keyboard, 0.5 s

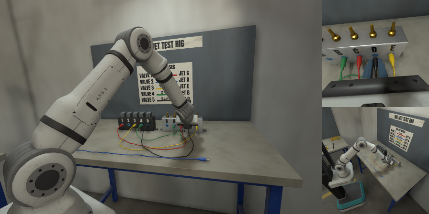R 144 319 885, 20 64 74, 97 0 -26, 13. Base. Camera 370, -1 21 98, 100 6 0

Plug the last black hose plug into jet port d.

> d3 w9 x13
